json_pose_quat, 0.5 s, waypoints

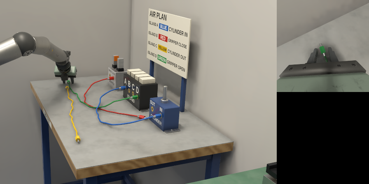R 669 428 17, 28 60 -75, 91 -42 0, 36. Camera 215 -1572 626, 38 87 -31, 92 -39 3
{"arm": {"position": [0.669, 0.428, 0.017], "rotation": [0.192, -0.788, -0.503, -0.298], "gripper": 0.036}}

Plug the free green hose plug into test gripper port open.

{"arm": {"position": [0.669, 0.428, 0.016], "rotation": [0.191, -0.788, -0.503, -0.298], "gripper": 0.000}}
